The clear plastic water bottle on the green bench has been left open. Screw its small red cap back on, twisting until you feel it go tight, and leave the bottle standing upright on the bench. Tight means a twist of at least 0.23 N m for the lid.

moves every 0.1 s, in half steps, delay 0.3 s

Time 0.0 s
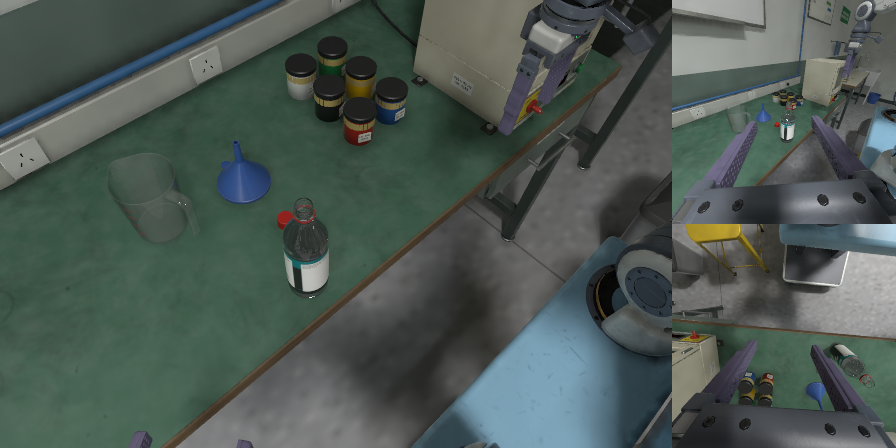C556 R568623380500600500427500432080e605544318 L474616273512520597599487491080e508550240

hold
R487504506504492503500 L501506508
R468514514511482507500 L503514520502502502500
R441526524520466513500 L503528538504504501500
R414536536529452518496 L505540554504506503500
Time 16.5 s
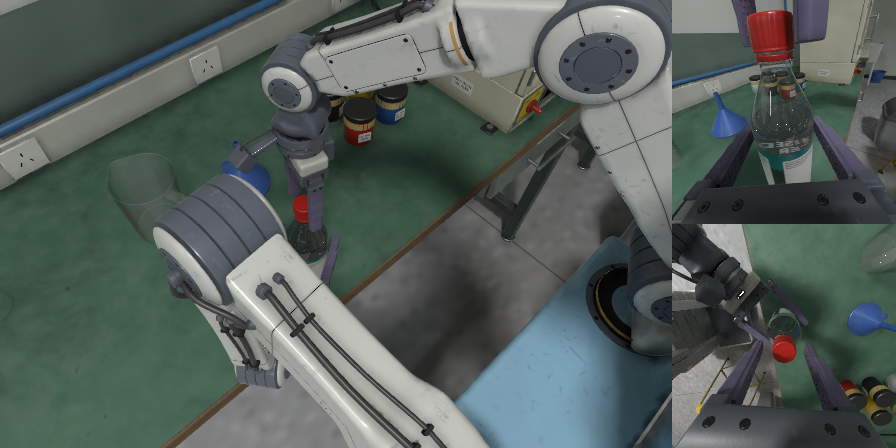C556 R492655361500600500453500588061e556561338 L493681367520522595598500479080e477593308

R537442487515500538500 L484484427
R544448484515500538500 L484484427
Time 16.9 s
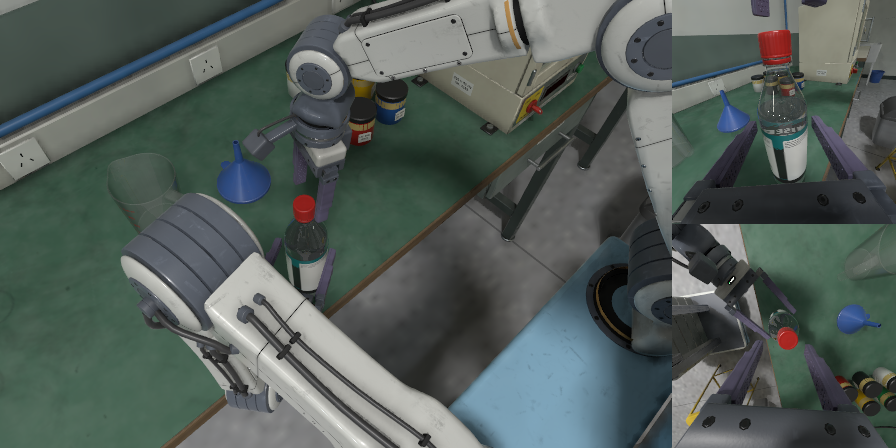C556 R495645360485599506454488588061e571551333 L491679357520522595598500479080e472591298

R536474485512500527500 L489488451
R523486491 L494492471
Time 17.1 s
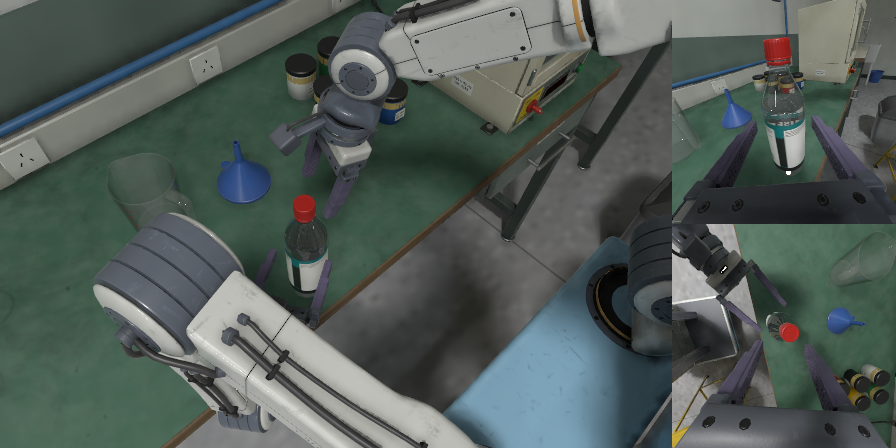C556 R499641359474596511456478587061e581547329 L489677351520522595598500479080e469590292

R511494494503500508500
hold
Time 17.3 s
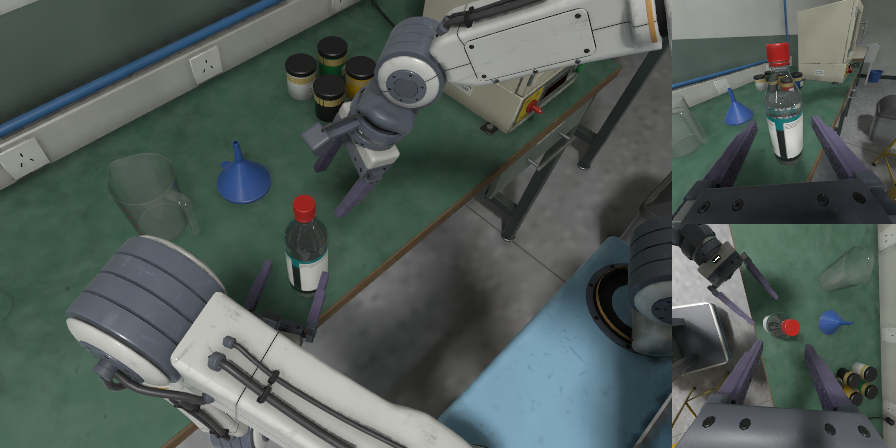C556 R503638357464592514459471586061e589545326 L488676345520522595598500479080e467589287

R500500500
hold
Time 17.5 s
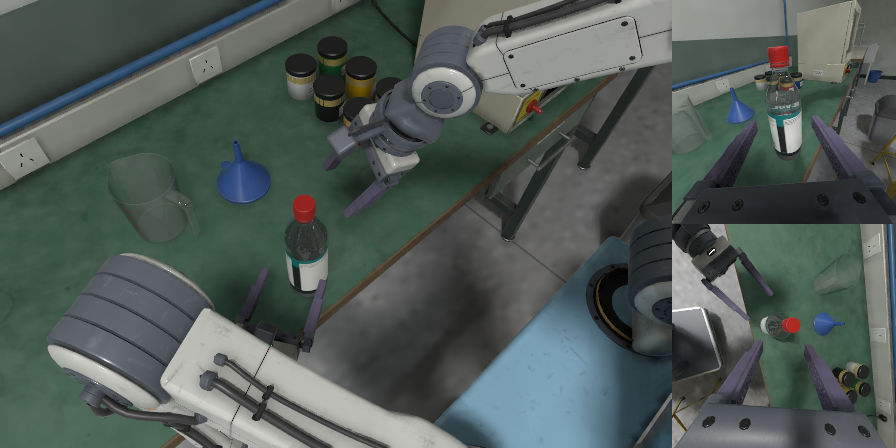C556 R505636356460590516460467586061e592544325 L488675343520522595598500479080e467588285

hold
hold
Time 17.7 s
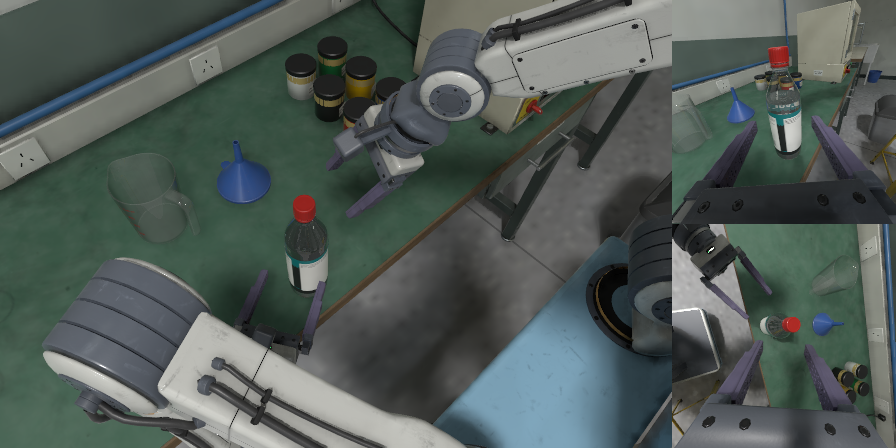C556 R505636356460590516460467586061e592544325 L488675343521522595598500479080e467588285

hold
hold
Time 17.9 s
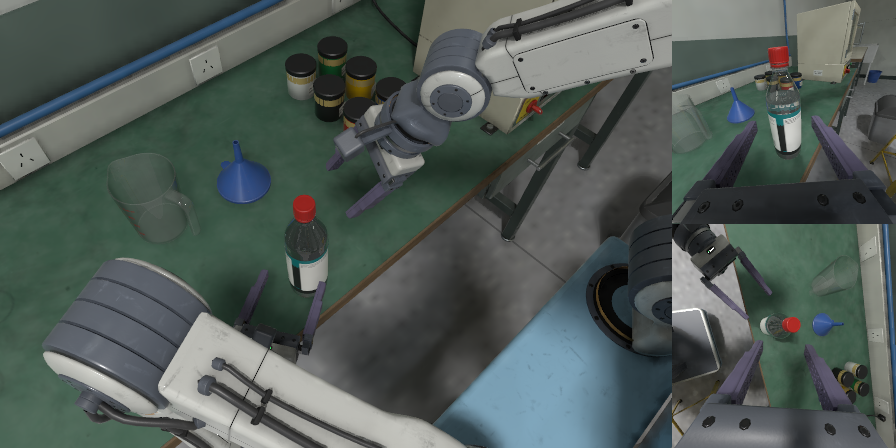C556 R505636356460590516460467586061e592544325 L488675343521522595598500479080e467588285

hold
hold
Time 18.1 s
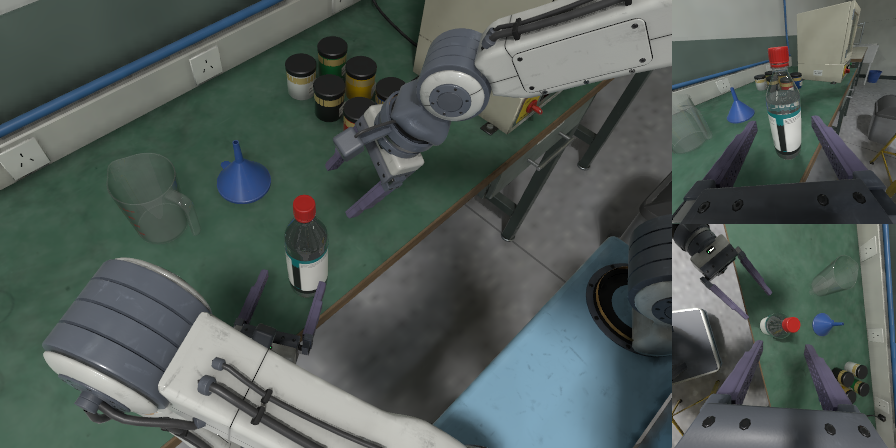C556 R505636356460590516460467586061e592544325 L488675343521522595598500479080e467588285

hold
hold
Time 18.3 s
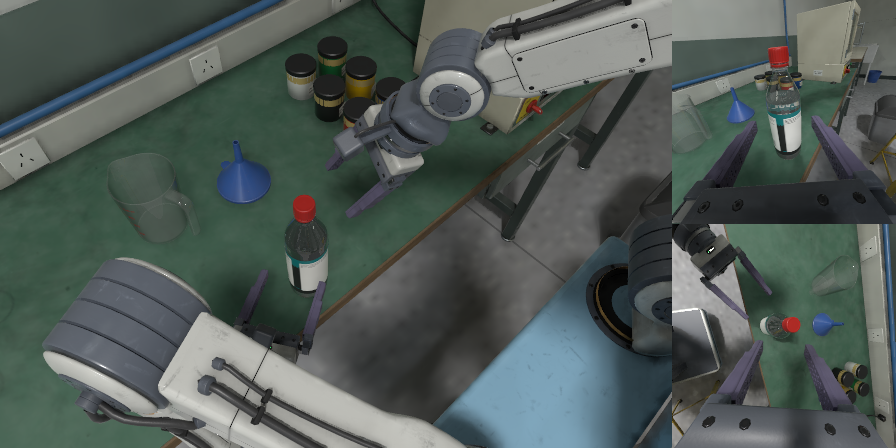C556 R505636356460590516460467586061e592544325 L488675343521522595598500479080e467588285

hold
hold
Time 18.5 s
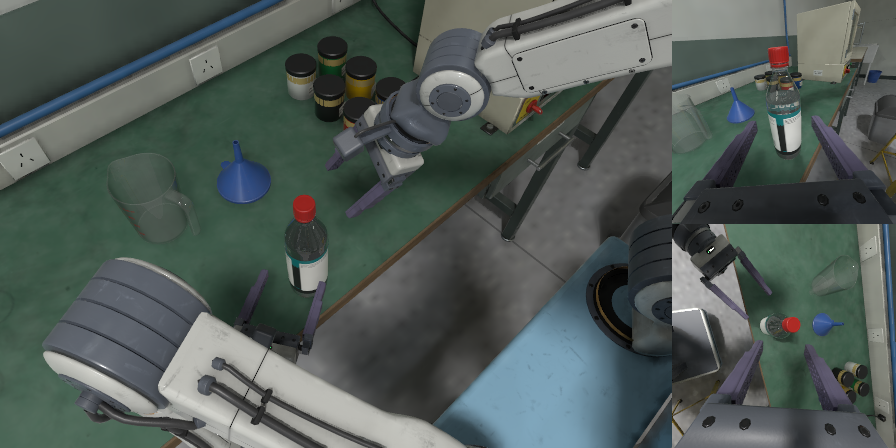C556 R505636356460590516460467586061e592544325 L488675343521522595598500479080e467588285

hold
hold
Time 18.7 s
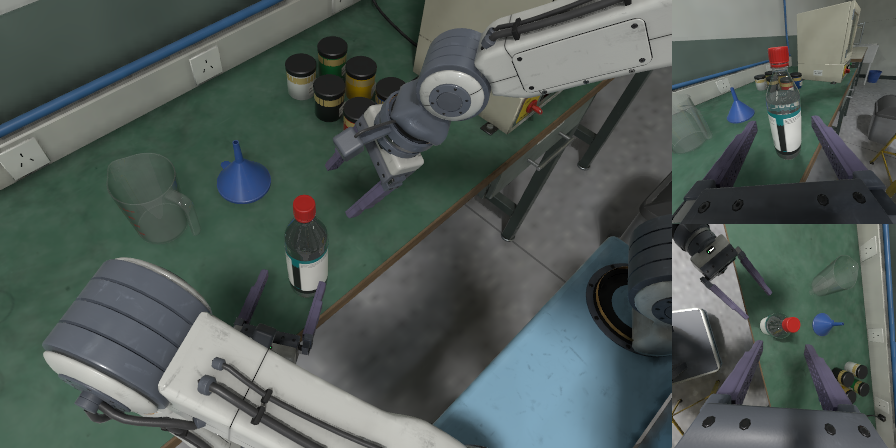C556 R505636356460590516460467586061e592544325 L488675343521522595598500479080e467588285

done
